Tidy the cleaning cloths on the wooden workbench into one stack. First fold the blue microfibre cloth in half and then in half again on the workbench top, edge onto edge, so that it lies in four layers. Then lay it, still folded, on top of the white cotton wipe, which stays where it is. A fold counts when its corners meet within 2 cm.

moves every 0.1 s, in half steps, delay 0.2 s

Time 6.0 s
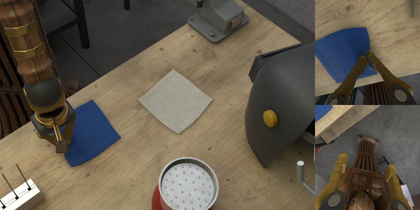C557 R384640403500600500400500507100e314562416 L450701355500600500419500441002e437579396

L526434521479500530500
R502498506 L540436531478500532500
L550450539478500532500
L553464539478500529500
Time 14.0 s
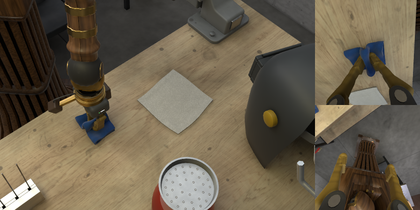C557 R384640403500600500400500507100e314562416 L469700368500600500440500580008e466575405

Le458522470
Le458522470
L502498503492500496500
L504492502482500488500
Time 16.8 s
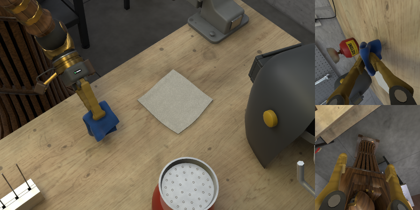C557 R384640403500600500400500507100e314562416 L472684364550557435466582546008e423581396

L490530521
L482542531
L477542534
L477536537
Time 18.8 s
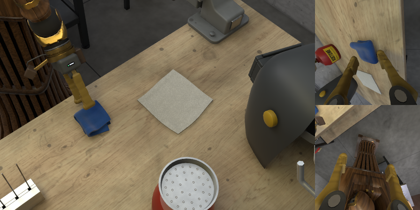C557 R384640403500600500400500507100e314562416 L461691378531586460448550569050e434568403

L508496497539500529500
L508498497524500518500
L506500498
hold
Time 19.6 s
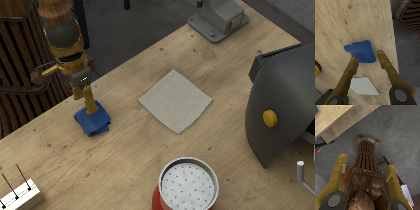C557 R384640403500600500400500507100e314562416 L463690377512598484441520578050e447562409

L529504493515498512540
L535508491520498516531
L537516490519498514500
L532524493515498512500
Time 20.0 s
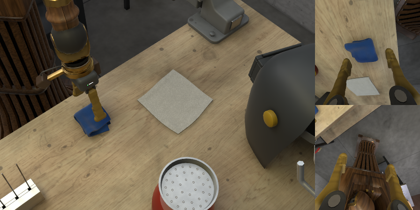C557 R384640403500600500400500507100e314562416 L467691375506600492439510579100e453564408

L521530498509498506500
L510534501
L504534502
L501532502
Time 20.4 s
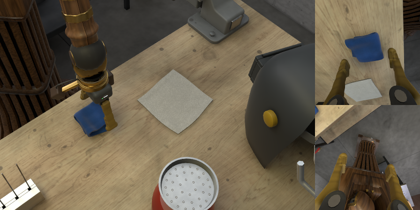C557 R384640403500600500400500507100e314562416 L471696374501600500438500579100e458570405

L501524504
L501516504
L501508504
hold
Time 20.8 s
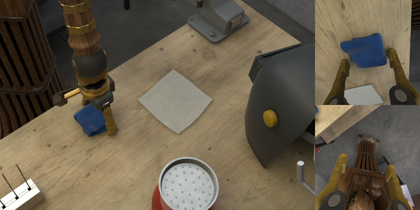C557 R384640403500600500400500507100e314562416 L471701374501600500438501579100e460574403

hold
hold
hold
L501498504500498500491
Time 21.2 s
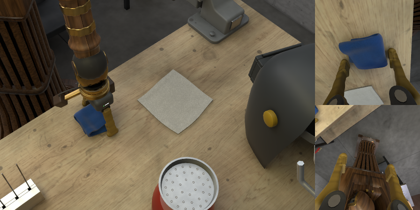C557 R384640403500600500400500507100e314562416 L471702374501600500438501579100e460575403

L502498506500494500500
L501496509500490500483
L504494509500484500500
L504494509500482500490
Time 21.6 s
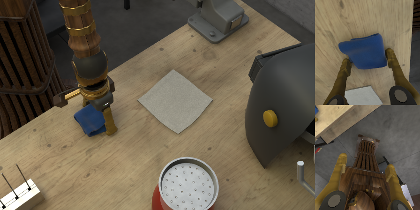C557 R384640403500600500400500507100e314562416 L470701374500600500436500577083e460574403

L503494512500480500500
L502494511498480501494
L503496508498484501500
L503498505500490500500
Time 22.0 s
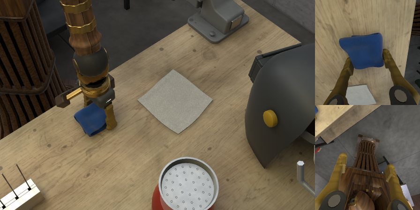C557 R384640403500600500400500507100e314562416 L471701376500600500427500569068e460573403

L503498505
L502496503499502498509
L503494501
L503492501500504500525
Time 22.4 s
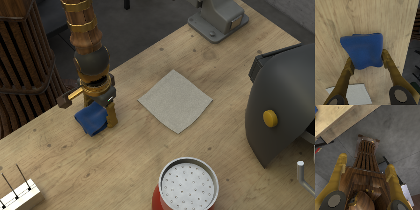C557 R384640403500600500400500507100e314562416 L471700376500600500425500566069e460573404

L503494501
hold
hold
L502498503
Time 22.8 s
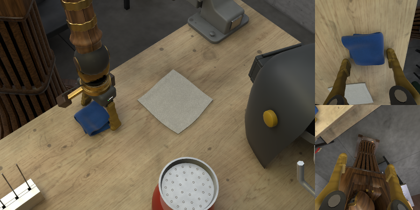C557 R384640403500600500400500507100e314562416 L471700375500600500426500567094e460573404

hold
hold
L502502503500512500500
L502506503500522500500
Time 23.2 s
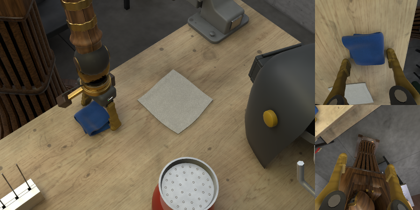C557 R384640403500600500400500507100e314562416 L471700375500600500426500567094e460573404

L502508503500526500500
L502508503499522498497
hold
L502500506500502500490
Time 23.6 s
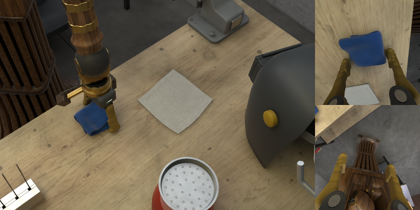C557 R384640403500600500400500507100e314562416 L472701375500600500435500576092e461574403

L500498507500492500500
L503496508500484500490
L504496509500480500500
L504494509500478500490
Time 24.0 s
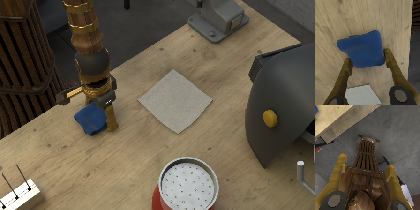C557 R384640403500600500400500507100e314562416 L471701376500600500434500575074e461574403

L504494509500480500500
L503494508499482498497
L503496505499486498500e479518480
L504498502
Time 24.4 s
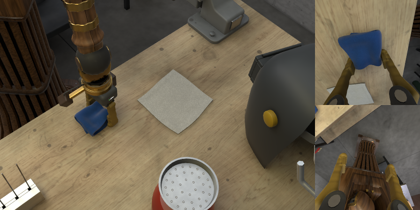C557 R384640403500600500400500507100e314562416 L472700377500600500425500566062e460573404

L504498499500500500500
L505496497500506500509
L501490497500510500500
L496484501500514500525
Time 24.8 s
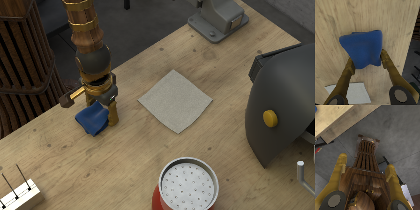C557 R384640403500600500400500507100e314562416 L472700376501600500424500565062e460573404

L489472502500516500500
L483462504497516499482
L477456506490516492500
L472460509483518485467
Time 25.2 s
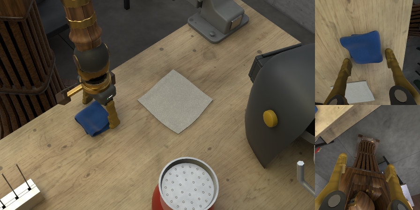C557 R384640403500600500400500507100e314562416 L471696375501600500430501571083e458570405

L469468511481518482500
L469478511481516482500
L473488511485510488500
L479496509
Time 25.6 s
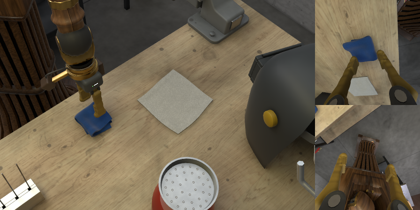C557 R384640403500600500400500507100e314562416 L465690377510599488439515577050e450563408

L488498508
hold
L499498503
hold
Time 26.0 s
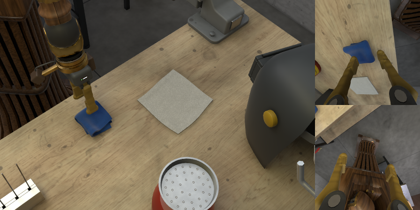C557 R384640403500600500400500507100e314562416 L462690377512598484441519578050e447562409

hold
L499518498500488500500
L496538493500476500500
L496548493500476500500
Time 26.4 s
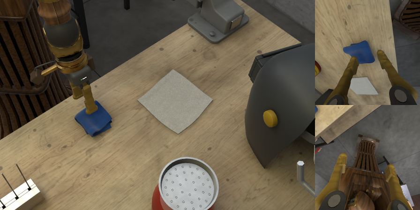C557 R384640403500600500400500507100e314562416 L462690377512598485439519577050e446563408

L499544498
L502530503
L503520505499500498500
L504510499495500496500
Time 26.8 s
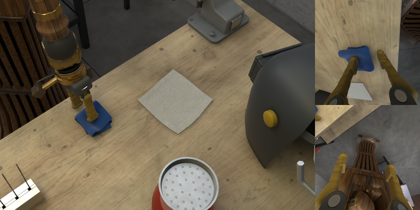C557 R384640403500600500400500507100e314562416 L462698376513598486431519570050e445570402

L508506494492500491488
L512502492487500487500
L517504486483500485477
R499500503 L501500502500500500500
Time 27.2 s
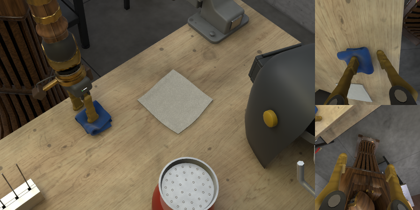C557 R384640403500600500400500507100e314562416 L462699375517597482432525569038e443571401

L498500501500500500510
R498500504
hold
hold
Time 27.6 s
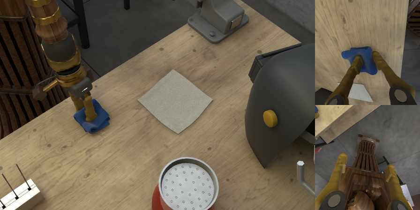C557 R384640403500600500400500507100e313562416 L462699375517597483432524569037e443571401

L504500499499500498496
L504498499499500498490
L508498497495500496500
L508500497493500493490
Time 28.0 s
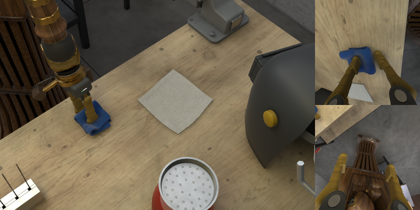C557 R384640403500600500400500507100e313562416 L462699374518597482432525569029e443571401

L509500496488500489500
L508500497486500486491
L508500497484500484500
L508500497484500484493
